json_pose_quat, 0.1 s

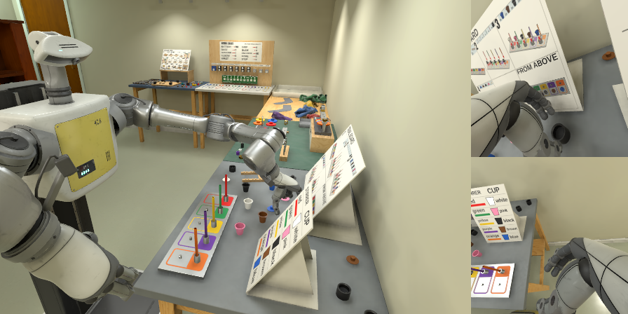R 477 -383 221, -27 64 -72, 84 -21 -50, 47, tips 13 19 134, 25 82 136, 7 82 135, -10 43 71. L 757 103 52, 0 0 -100, -86 -51 0, 46, tips 14 -20 134, 25 -82 136, 7 -82 135, -11 -43 71. Base. Camera 760 -677 579, -21 89 -40, 97 23 1
{"right": {"position": [0.477, -0.383, 0.221], "rotation": [0.369, -0.775, -0.508, -0.069], "gripper": 0.047, "thumb": [0.013, 0.019, 0.134], "index": [0.025, 0.082, 0.136], "middle": [0.007, 0.082, 0.135], "ring": [-0.010, 0.043, 0.071]}, "left": {"position": [0.757, 0.103, 0.052], "rotation": [0.002, -0.869, 0.496, 0.000], "gripper": 0.046, "thumb": [0.014, -0.020, 0.134], "index": [0.025, -0.082, 0.136], "middle": [0.007, -0.082, 0.135], "ring": [-0.011, -0.043, 0.071]}, "base": [0.000, 0.000, 0.000]}

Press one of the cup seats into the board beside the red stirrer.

{"right": {"position": [0.478, -0.383, 0.221], "index": [0.026, 0.082, 0.136], "ring": [-0.010, 0.043, 0.072]}, "left": {"position": [0.757, 0.103, 0.047], "thumb": [0.013, -0.019, 0.133]}}
